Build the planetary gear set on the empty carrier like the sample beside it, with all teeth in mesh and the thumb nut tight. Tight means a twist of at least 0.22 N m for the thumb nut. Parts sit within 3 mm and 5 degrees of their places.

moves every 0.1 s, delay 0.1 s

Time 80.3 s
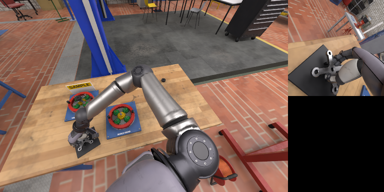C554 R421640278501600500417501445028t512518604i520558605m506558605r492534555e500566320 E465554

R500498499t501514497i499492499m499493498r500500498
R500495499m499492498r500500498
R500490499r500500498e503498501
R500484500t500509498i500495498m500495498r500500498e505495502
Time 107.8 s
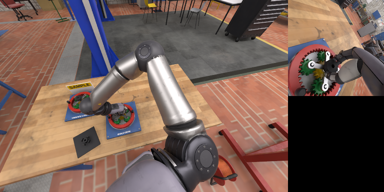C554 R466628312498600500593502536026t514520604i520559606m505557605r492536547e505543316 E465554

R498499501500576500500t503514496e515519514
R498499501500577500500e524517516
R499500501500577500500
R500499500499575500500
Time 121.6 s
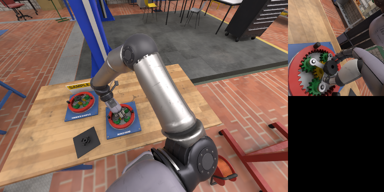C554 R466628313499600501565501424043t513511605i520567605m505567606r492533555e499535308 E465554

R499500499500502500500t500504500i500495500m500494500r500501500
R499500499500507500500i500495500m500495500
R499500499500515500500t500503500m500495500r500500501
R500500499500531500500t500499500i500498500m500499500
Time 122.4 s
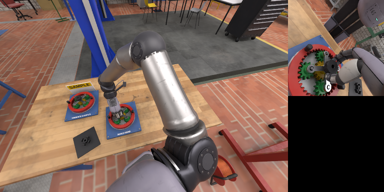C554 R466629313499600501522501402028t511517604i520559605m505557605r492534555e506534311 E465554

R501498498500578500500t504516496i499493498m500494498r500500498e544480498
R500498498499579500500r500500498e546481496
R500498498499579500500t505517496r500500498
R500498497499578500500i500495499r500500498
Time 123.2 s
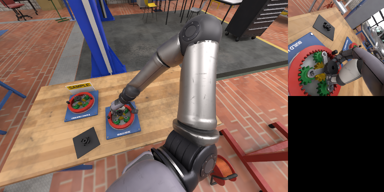C554 R466629313500600500400500498026t508517604i520556605m505555604r492534550e535528311 E465554

R500498495500578499500t510517496r500501498
R500498495501578500500
R499498495501578501500
R498498495501578501500
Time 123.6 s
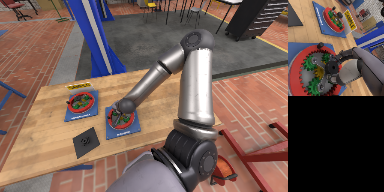C554 R466629312502600498436503577026t509519604i520558605m504556605r492535547e535536317 E465554

R497498495501578500500i499493499r499501500e438511497
R496498496501578500500
R496498496501577499500
R496499497501577499500
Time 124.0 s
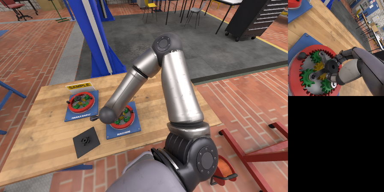C554 R466629312499600498520502598026t511519604i520559605m504557605r491536547e515539318 E465554

R496499497500578500500
R496499498500578500500t505514497i499491498m501493497
R496498498500577500500
R496498499500568500500
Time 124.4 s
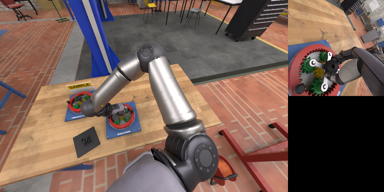C554 R466629312499600499589502546026t513520604i520559606m505557605r491536547e506545318 E465554

R497498500500556500500
R498498500500537500500
hold
hold
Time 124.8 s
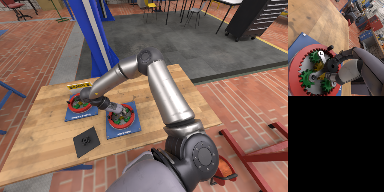C554 R466629312499600500598501481026t513519604i520559606m505557605r491536547e506549319 E465554

hold
hold
R499499500t503519495i498489497m499491497
R499500500500502500500t504531488i498483494m499485493
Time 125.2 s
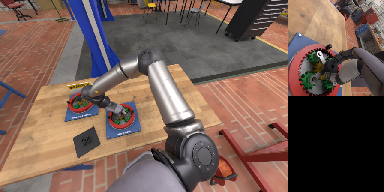C554 R466629312499600500597501474026t513519604i520559606m505557605r491536547e507550320 E465554

R499500500500510500500t505539482i497478492m499481491
R499500500500519500500t506539481
R499500501501529500500t507540480i497477491m500481490
R499500500501536500500m500481491
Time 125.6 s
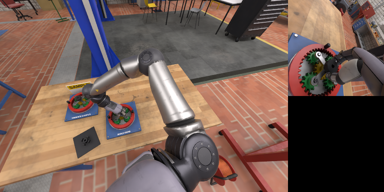C554 R466629313499600500592501462024t511521604i520558605m505555604r491536547e507550320 E465554

R500500500501541500500t507538482i497478492m499482491
R500500501500543500500t508536484i496481493m495482492
R500500501500543500500t509533487i496484495m494483493
R500500500500543500500t511529489i496486496m495485494
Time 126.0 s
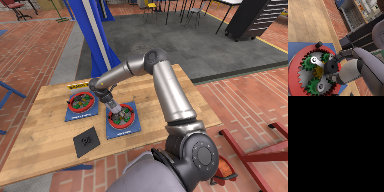C554 R466629313500600501566501425024t508520604i522557605m509556605r491536547e512551322 E465554

R500500500500543500500t512526491i496487496m497487495
R500499499500543500500t512524493i497488497m499489496
R500499499500540500500t513522493
R500499499500534501500i497489496m500490496
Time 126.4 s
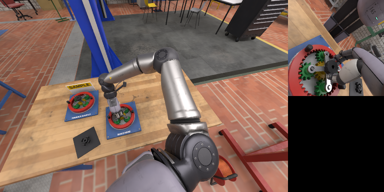C554 R466629313500600501524501403024t507520604i521557605m505555605r491536547e520551324 E465554

R500500499500523501500t514522493
Rt516523493i496489496
Rt516527491i497486496m499488495
Rt516531488i498484495m499487494
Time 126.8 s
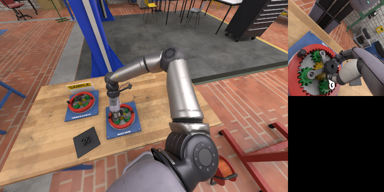C554 R466629313500600501500501400023t508520604i520557605m506554604r491536547e527551324 E465554

Rt516532486i498483494m499487494
R504499498500501499500
R504499498t516530487m500489495
Rm500491496
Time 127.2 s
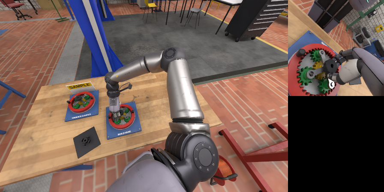C554 R466629313500600501499501400020t508522604i521557605m505552604r491536547e528551324 E465554

Rt516528488
R505499498500506500500t516526490i497485495m500492497e510505502
R505500498500517500500t516524491i497485496m500493497e521508503
R505500498500530500500t515523492i497486496m500494498e530506502
R505500498500540500500t515522492i497487496
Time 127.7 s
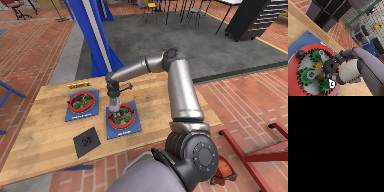C554 R466629313500600501492501400021t508521604i520557605m505552604r491536547e530552325 E465554

R505499498499544500500t516520493m500495498
R505499498499543500500t508517495i499491497m500496498
R507499496499534500500t508515496i500492498
Rt510515496i500491498m500497499
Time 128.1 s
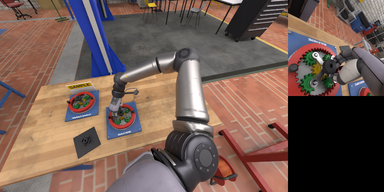C554 R466629313500600501449501414015t504525602i519556605m505550603r491536547e541551323 E465554

Rt512516496i499489498m500494498
hold
R505498496t513512498i499490498m500494498
R505499496t513508499i499492498m500496499
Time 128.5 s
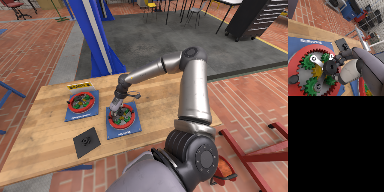C554 R466629313500600501435501424012t500528601i520555605m505551604r491536547e544550323 E465554

R505499496t512506500i499494498m500497499
R505496496t511501501i499498499m500502500r501500501
R505492496t510491503i499506500m500510501r501499504
R504489496t509485503i500511500m500516501r501497506
R504486495t510484503i500512500m500515501r500498506
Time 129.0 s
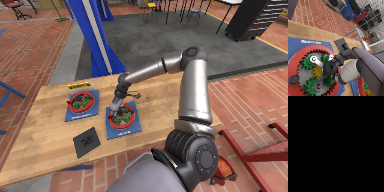C554 R467628313501600500435501424022t501523603i520559605m505557605r492535549e544550322 E465554

R501489496500494500500t513487501i500508500m500509500r500499505
R499494499500487500500t508494500
R498498500500475500500t503498500
R499500500501463500500t499501500
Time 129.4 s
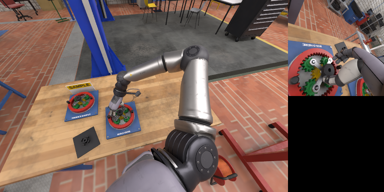C554 R466625313500600500442501419047t514509605i520568605m505568605r492533555e543549323 E465554

R499499499501447500500
R499499498501435500500
R499499498500427499500
R499499499500424499500t500501500
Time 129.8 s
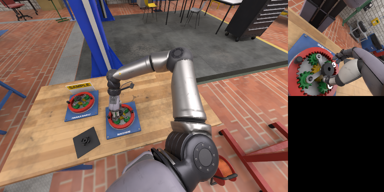C554 R466625313500600502499502400046t513510605i520568605m505568605r492534555e532552325 E465554

R499499499500423499500
R499498499500423499500
R499498498500422499500
R500499499500422499500
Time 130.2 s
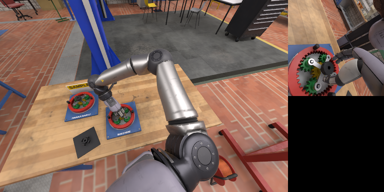C554 R466625313499600501576502436045t513510605i520568605m505568605r492534555e515552323 E465554

R500499499500422500500
R500499499500424500500
R500498499500433499500
R500499499501445499500
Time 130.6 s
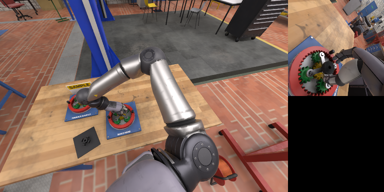C554 R466625312498600499598502519045t513511605i520568605m505568605r492534555e508549320 E465554

R500504499501464499500
R500509499
R499511499500493500500
R499510499
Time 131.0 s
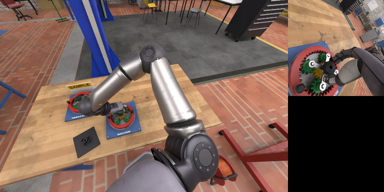C554 R466627312499600500583501556045t513511605i520568605m505568605r492534555e508546319 E465554

hold
R500503499
hold
hold
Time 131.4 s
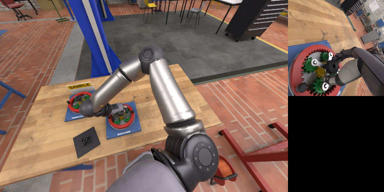C554 R466629312499600499583501556045t513511605i520568605m505568605r492534555e507548319 E465554

hold
Rt500504500i500496500m500496500
R500500499t500512500i500488500m500488500
Ri500488500m500488500
Rm500492500
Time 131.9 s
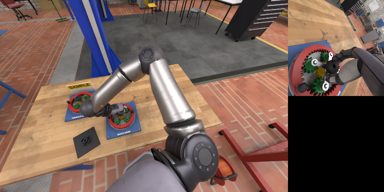C554 R466629312499600500583501556033t513516605i520563606m505562605r492534555e507548319 E465554

Rt500506498i499497498m500498498r500500499
R498500498500502500500t502521493i498490497m500492496r500500498
R498500498500510500500t504535483i497482493m499484492r500500497
R499500499500519500500t504535483i497480494m499482493
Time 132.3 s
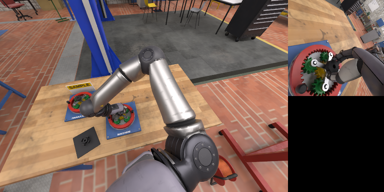C554 R466629312499600499583501555027t513522604i520561605m505561605r492534554e507548319 E465554

R499500499500529500500t505536482i497476492m499478491r500500498
R500499498500536500500r500500498
R501499497500541500500t509536482r500500498
R501499496500543500500t512536482r500500498
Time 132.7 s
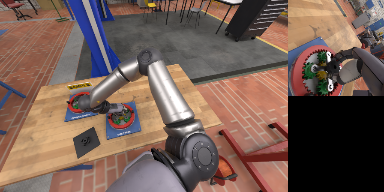C554 R465629313499600500597501526024t505523603i522558605m505561605r492534552e506550319 E465554

R500499496500543500500t515536481i496479493r500500498
R500499496500543500500
R499499497500543501500t518533484i495481494m500483493r500501498
R499499497500543501500t520530487i494482494m500484494
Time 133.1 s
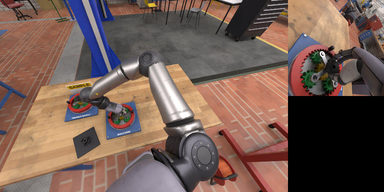C554 R466629313499600501598501479020t502525602i523557605m504558604r492534549e507552320 E465554

R499499497499540501500t521528488i494483494m500485494
R499498499500535500500t522525489i495483494m500488495r500501499
R500499502500524500500t520522491i497484495m501496498
Rt517517493i498487496m501504502
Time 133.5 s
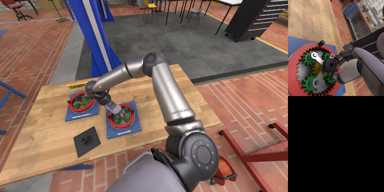C554 R466629312499600501580501440013t507527602i519558605m504548601r492535548e511554323 E465554

Rt507518494i499485496m501498500r499501499
Rt506516495m500497500
Ri500486497
Rt508514496
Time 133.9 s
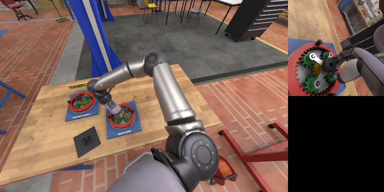C554 R465629312499600500576501435012t506529602i519558605m505548602r491536547e512555324 E465554

R503498505t508511497i500489498m500501501r500500501
Rt507497501i500501500m500511503r501499504
Rt506481502i501513500m501523503r501498506
R504497505t506476502i500517499m500525502r500499506
R503493504t508476501i500517499r500499505
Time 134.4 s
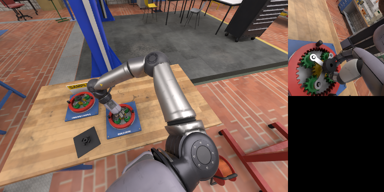C554 R466629313499600501575501434031t508519604i520564606m505562605r492535551e512554323 E465554

R502485501t504486499i500509499
R501474499t501495500i500502500m500503500
R500464499t500501500
R500456499t499502500
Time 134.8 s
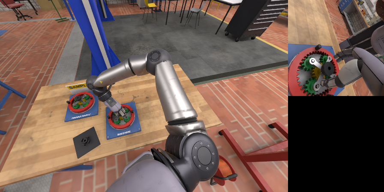C554 R466624313499600501576501434061t513502604i520576605m505575605r492534555e514552323 E465554

R499453499e508483496
R499456499
R499462499
R499473499
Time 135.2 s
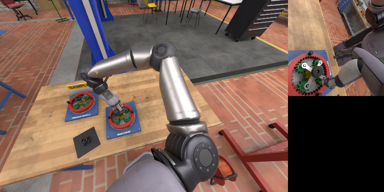C554 R466609313499600501576501434059t513504604i520575605m505575605r492534555e517546321 E465554

R499484499
hold
hold
hold
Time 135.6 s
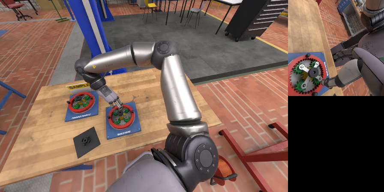C554 R466604313499600501576501434059t513504604i520575605m505575605r492534555e517544320 E465554

hold
R500503499500492500500t500506500i500496500m500495500
R501507499500485500500
R501512498500478500500i500496500m500495500
R501517498500476500500t500505500
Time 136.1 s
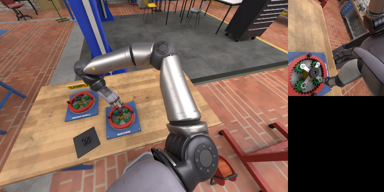C554 R466605313499600500582501442051t513508604i520572605m505571605r492534555e517544320 E465554

R500525498500479500500t501515499i500493500m500493499r500500499
R500533498500484500500t500500501i500498500m500499500r500500501
R500541498t500497500
R501545497i500502500r500500501
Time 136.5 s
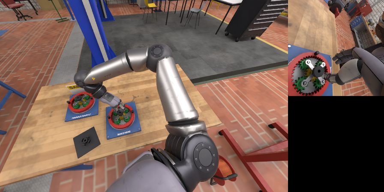C554 R466614313499600500593501462039t513515605i520567605m505567605r492534555e513547321 E465554

R501542497
R501535498
R500522499
hold
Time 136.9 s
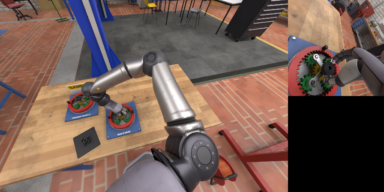C554 R466628312499600500593501464047t513510604i520569606m505569605r492534556e510553322 E465554

hold
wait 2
R500500500t500509500i500492500m500491500
R500500501t500513500i500488500m500488500
Ri500488500m500488500
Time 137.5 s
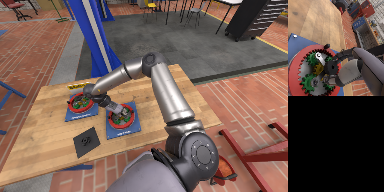C554 R466629313499600500593501464045t513511604i520568606m505568606r492534556e510554322 E465554

Rt500501500i500499500m500499500
Rt501509498i500498499m500499498r500500498
Rt502520494i499493497m500494496
Rt503527491i499489496m500490495r500500497
Rt503525492i499490497
